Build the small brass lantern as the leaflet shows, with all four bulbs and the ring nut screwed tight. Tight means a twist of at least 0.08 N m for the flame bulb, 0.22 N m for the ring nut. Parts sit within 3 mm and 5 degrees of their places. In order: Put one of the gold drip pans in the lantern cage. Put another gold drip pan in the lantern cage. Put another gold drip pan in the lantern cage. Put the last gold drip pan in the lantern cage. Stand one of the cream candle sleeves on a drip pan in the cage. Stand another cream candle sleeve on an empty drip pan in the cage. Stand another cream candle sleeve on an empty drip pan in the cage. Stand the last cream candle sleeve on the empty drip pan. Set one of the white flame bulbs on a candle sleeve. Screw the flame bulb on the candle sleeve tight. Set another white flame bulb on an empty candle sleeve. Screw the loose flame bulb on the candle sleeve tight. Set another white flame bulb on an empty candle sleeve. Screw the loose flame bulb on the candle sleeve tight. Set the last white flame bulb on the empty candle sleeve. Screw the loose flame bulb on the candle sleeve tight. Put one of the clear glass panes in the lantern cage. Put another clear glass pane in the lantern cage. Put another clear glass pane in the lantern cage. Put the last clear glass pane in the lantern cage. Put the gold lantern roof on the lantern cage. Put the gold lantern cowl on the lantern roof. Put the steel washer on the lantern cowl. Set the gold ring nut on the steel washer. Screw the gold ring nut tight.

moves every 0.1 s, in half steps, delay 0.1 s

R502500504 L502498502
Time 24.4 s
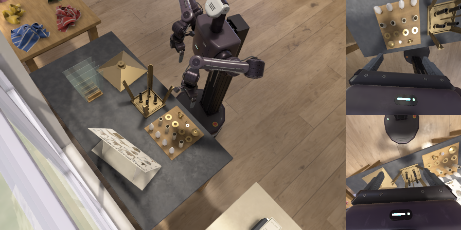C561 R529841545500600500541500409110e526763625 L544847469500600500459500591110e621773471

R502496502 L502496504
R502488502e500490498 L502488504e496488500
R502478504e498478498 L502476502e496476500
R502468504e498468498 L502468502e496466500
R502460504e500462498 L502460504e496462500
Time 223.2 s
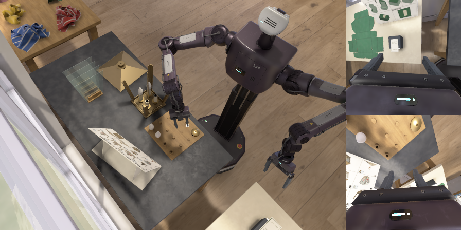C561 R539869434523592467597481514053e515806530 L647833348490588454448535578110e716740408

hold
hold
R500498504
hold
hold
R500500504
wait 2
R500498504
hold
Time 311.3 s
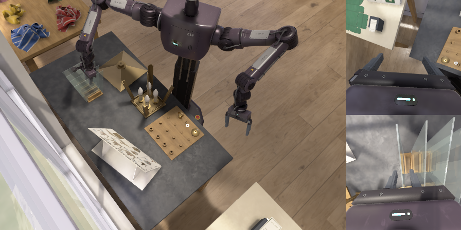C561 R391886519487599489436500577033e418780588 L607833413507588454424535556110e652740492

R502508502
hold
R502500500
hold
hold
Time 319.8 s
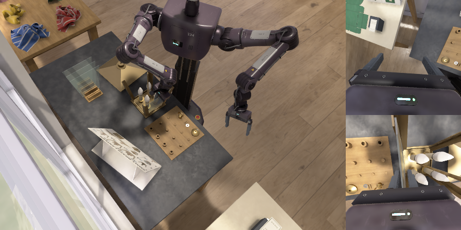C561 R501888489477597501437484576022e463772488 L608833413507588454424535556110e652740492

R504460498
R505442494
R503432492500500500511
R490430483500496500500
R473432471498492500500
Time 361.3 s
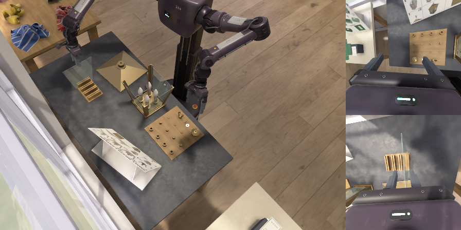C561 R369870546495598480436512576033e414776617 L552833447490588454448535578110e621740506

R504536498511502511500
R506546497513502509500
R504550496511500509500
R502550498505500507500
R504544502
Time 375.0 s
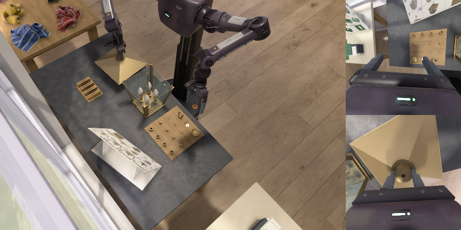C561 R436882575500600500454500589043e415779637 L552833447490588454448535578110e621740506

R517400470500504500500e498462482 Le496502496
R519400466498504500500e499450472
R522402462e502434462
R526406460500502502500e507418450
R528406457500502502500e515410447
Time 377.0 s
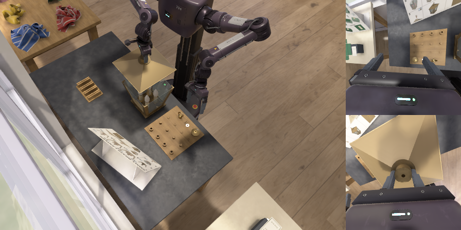C561 R484822513500600501463499593043e450733577 L552833446490588454448535578110e621740506

R509552489e509530467
R502546500
R497538506
R499526508
R502514504
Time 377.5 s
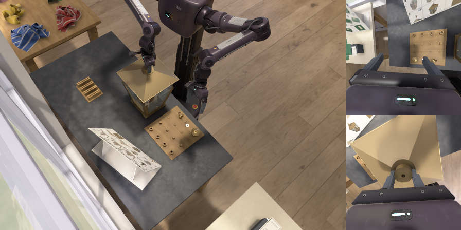C561 R486835510500600500463500593043e450740572 L552833446490588454448535578110e621740506

hold
R500498504
hold
hold
hold
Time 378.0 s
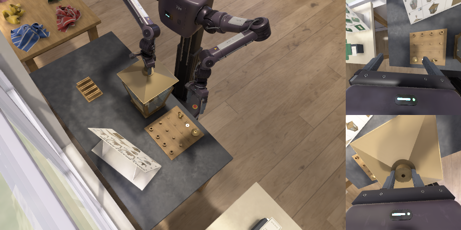C561 R486837510500600500463500593043e450741571 L552833446490588454448535578110e621740506

hold
hold
R499494506
hold
hold
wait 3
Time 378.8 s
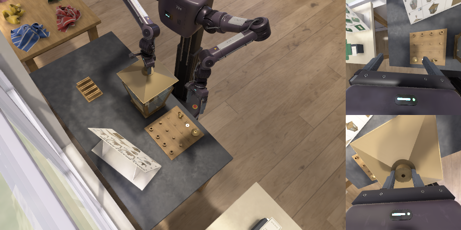C561 R486837510500600500463500593043e450740572 L552833446490588454448535578110e621740506

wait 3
R502496504
R502500502
R502504500
R502504502
R500506504
R499506506
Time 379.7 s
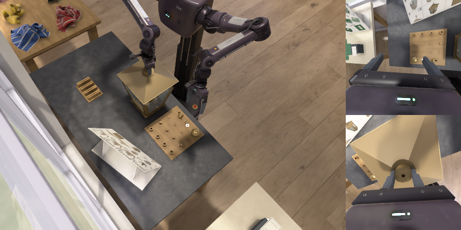C561 R486839510500600500463500593043e450742571 L552833446490588454448535578110e621740506

R499506506
R500506504
R500506504
R502504504
R502504504
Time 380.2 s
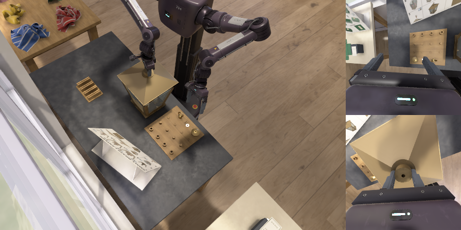C561 R486842510500600500463500593043e450743570 L552833446490588454448535578110e621740506

R500506504
R500506504
R500506504
R500506504
R500506504
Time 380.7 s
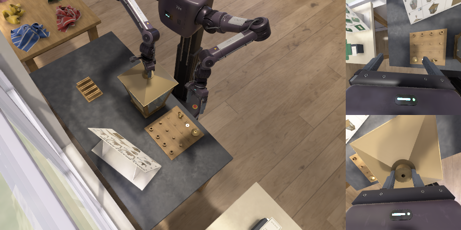C561 R486845510500600500463500593043e450745569 L552833446490588454448535578110e621740506

R500504504
R500504504
R500508504
R500494504
hold
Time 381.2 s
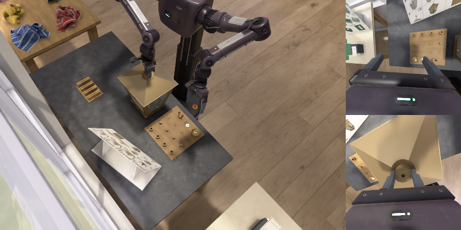C561 R486846510500600500463500593043e450746568 L552833447490588454448535578110e621740506

hold
hold
hold
hold
hold
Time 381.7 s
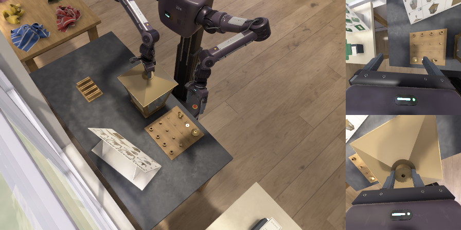C561 R486846510500600500463500593043e450746569 L552833446490588454448535578110e621740506

hold
R500496504
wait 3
R500500504
R500504504
R500504504
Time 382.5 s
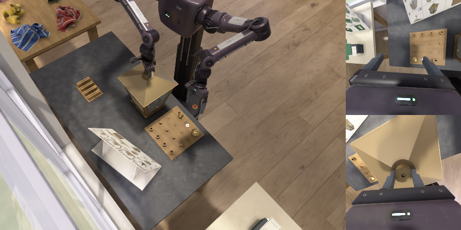C561 R486847510500600500463500593043e449746568 L552833446490588454448535578110e621740506

R502504504
R502506504
R500506504
R500504504
R500504504
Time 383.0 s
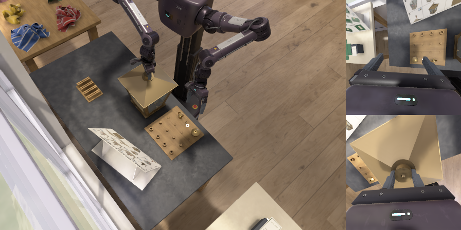C561 R486850510500600500463500593043e449748568 L552833446490588454448535578110e621740506

R502506504
R502506504
R500504504
R500504504
R500506504
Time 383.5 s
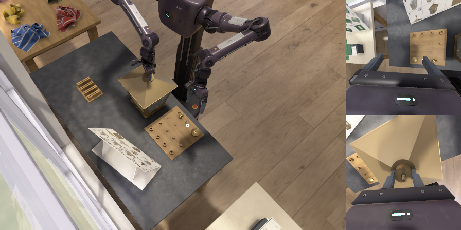C561 R486853510500600500463500593043e449750567 L552833446490588454448535578110e621740506

R500506504
R500504504
R500504504
R500506504
R500506504
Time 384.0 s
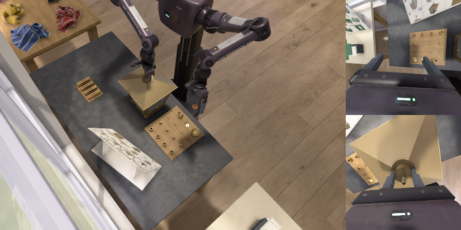C561 R486856510500600500463500593043e449751566 L552833446490588454448535578110e621740506

R500504504
R500494504
hold
hold
hold
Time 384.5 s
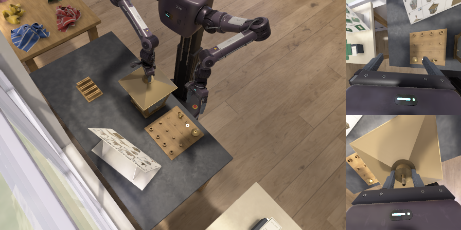C561 R486856510500600500463500593043e449752566 L552833446490588454448535578110e621740506

hold
hold
R502498504500500500525
hold
hold
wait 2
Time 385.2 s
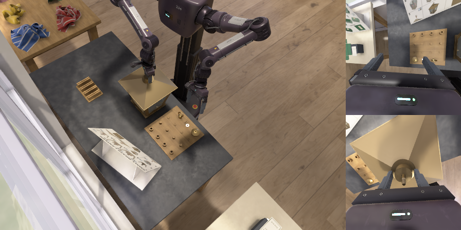C561 R486856510500600500463500593068e449752566 L552833446490588454448535578110e621740506

hold
R499492506 L505498509500500500467
R499474506 L514502518504500500500
R500452504 L531496531508502499500
R502434504 L552474547508502497500
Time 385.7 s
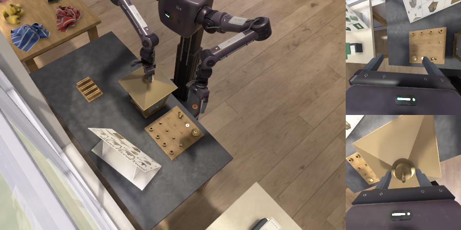C561 R486851510500600500463500593068e449749567 L556834449490590457449532580110e624740509

R499424508 L566454559510502497500e536464582
R491428513498502502500 L578446566510504497500e534456606
R474438523496506504500 L586446565510504497500e530464620
R446446541494512503500 L593450558510504499500e530486624
R424456557491518505500 L596466548508506503500e543528613
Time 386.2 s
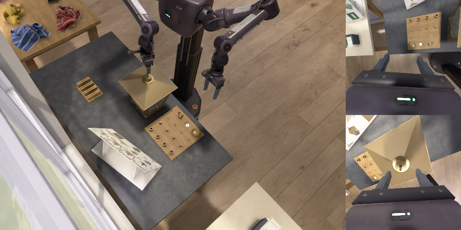C561 R480832515498600497467502595068e444739578 L578820465490593466452526584077e635732541

R413468564489520507500 L597494536505506507500e549562593
R411482567489520509500 L592526523503506508500e545578569
R411492567489520511500 L577562510503504512500e532566541
R409500567491520511500e457500588 L554590499500502516500
R407506567491518509500e463506589 L529606495501500514500
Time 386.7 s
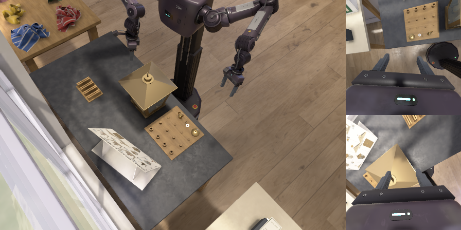C561 R455828533488598487486511598068e429736603 L600832470477592469453518587077e645749559

R405508569491518509500e467514591 L507610493501498512500
R404510571491520509500e473522592 L491612491501496508500
R406510573493518511500 L477610490503498506500
R408510573493518511500 L467608489506498505500
R408510571493518511500 L459606486506500501500
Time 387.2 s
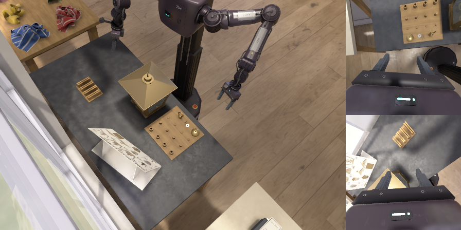C561 R429831552476596482502519598068e421744631 L596863467470591472451510587077e647759542

R408508571493518511500e497544590 L449602483508502497500
R408508573493518511500e503552593 L444598480511504493500
R408508573493518509500e509560589 L440594478511504491500
R412508572495518510500e512568582 L438590476513506491500
R419504566495516512500e514578566 L436588476513508489500
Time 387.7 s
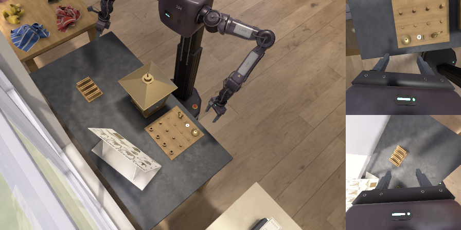C561 R404833571465592481516526595068e423760657 L581891460474595483455504589077e638774511

R430502559495514510500 L438586474511510487500
R445502547497512508500 L446580475509510487500
R458498536499508508500 L460570478507508489500
R474496523500506504500 L475560485505504492500
R486496515498504502500 L488548495502502496500
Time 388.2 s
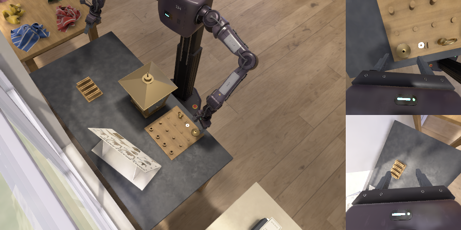C561 R389834582457589482524530592068e427773667 L568913453483598494463499593077e618789492

L498532500
R502498504 L502518502
hold
hold
hold
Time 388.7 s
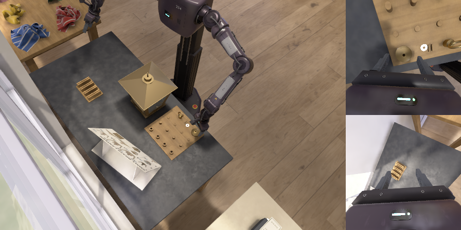C561 R389834583457588482524531592068e427774668 L567918453484598494463499593077e615792491

hold
hold
R504500500 L502498500
hold
L500500500
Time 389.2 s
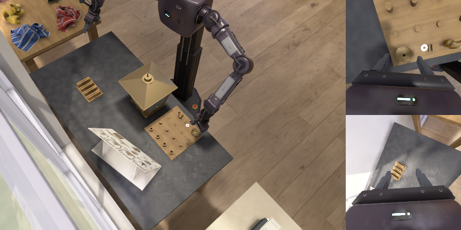C561 R389834582457588482524531592068e427774668 L567918453484598494463500593077e615792491

hold
hold
L501514506e487504493
L503530508
L501536506
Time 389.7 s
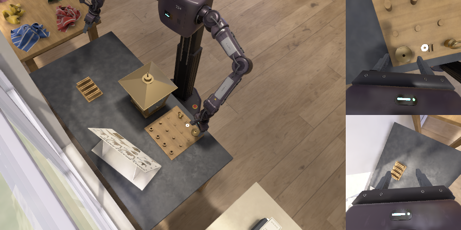C561 R389834582457588482524531592068e427774668 L567922453484598494463499593077e612793490

L503536506
L502528504
L500516502500500500460
L502508502500500500460
L502502502498500500460
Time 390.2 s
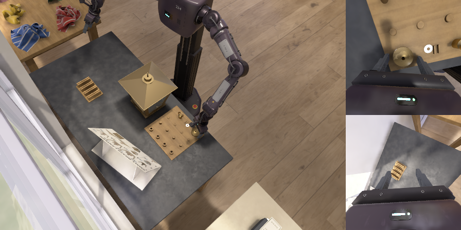C561 R389834582457588482524531592068e427774668 L567929454484598494463499593077e609798489

hold
L500498502500500500460
L500500502500500500460
L500500502500500500490
L500500502500500500490
L502500502500500500490
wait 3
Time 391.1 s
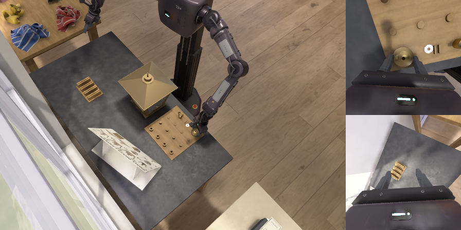C561 R389834582457588482524531592068e427774668 L567929454484598494463500593055e609798489

R502498502
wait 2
L500478502
L500456502
L489432505
L479416512500502500500
L458408518
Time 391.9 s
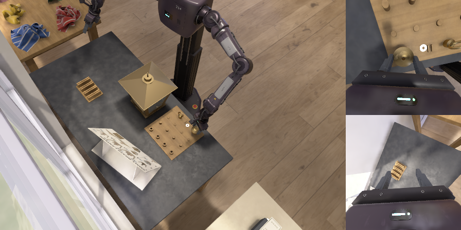C561 R389834582457588482524531592068e427774668 L565915455484598493463500593055e616790491

L443408526502502500500
L433410529502504500500
L426414533502504500500
L424416537502504500500e483484486
L424420537500504500500
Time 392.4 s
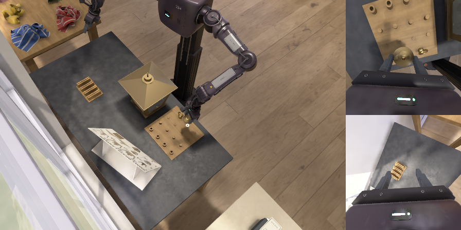C561 R389834582457588482524531592068e427774668 L546891463484599495466499594055e618784491

L422422538500504500500
L424422541500504500500
L423422543500506500500
L423422543502506500500
L425422545502504502500
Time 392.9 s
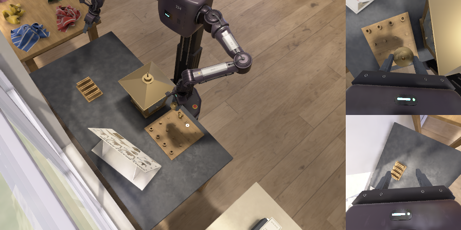C561 R389834582457588482524531592068e427774668 L525869474483599496471499596055e607782485

L427422545500504502500e438482474
L431420549500506502500e432462473
L433418552e428440479
L434420554500502502500e427418487
L436422558e424408496
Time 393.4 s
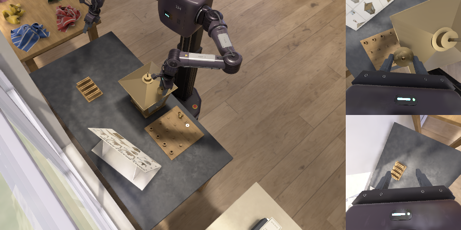C561 R389834582457588482524531592068e427774668 L504847488481598496474499597055e589768479

L439428564500498500500e421406508
L443438569500494500500e420412518
L449456567500490500500e421432522
L457476564500486498500e426460517
L471502547500488498500e439490510
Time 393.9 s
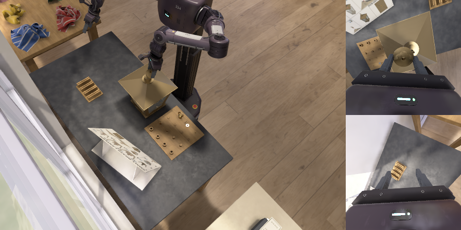C561 R388834583457588482524531592068e427774668 L489833506483598494467500594055e568748484

L483520528500492500500e457506504
L495522512e478510500
L502518502502498500500
hold
L504502502
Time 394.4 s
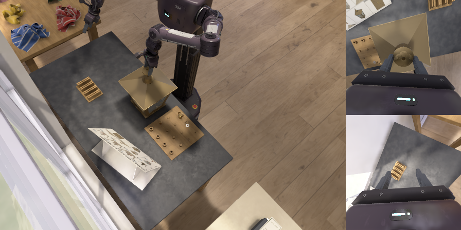C561 R389834582457588482524531592068e427774668 L486838509484599494463499593055e562750484

hold
hold
hold
L504498498
L506498497
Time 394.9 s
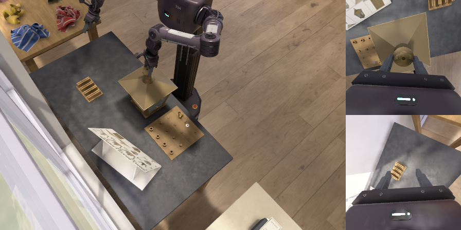C561 R388834583457588482524531592068e427774668 L486838510484599494463500593055e562750484

L508498497
hold
hold
hold
hold
hold
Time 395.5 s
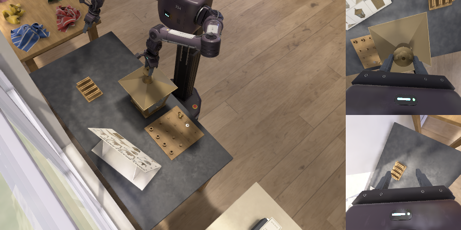C561 R388834583457588482524531592068e427774668 L486838509484599494463500593055e562750484

hold
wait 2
L504500500
L504502504
L503506506
L504508504
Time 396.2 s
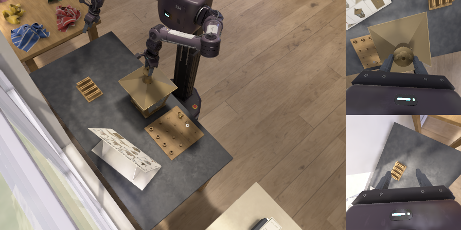C561 R388834583457588482524531592068e427774668 L486839510484599494463500593055e562750484

L504510500
L504510500
L504510500
L504508500
L504508500
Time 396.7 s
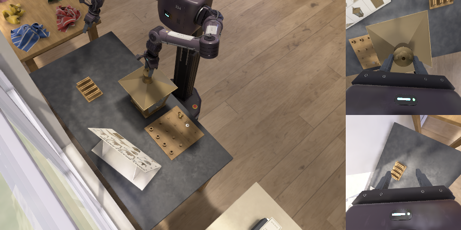C561 R388834583457588482524531592068e427774668 L486842510484599494463500593055e561752483

L504508500
L504510500
L504510500
L504510500
L504508500
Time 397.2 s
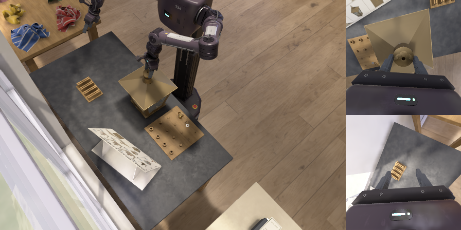C561 R388834583457588482524531592068e427774668 L486845510484599494463500593055e561753483

L504508500
L504510500
L502510500
L502508500
L504498500
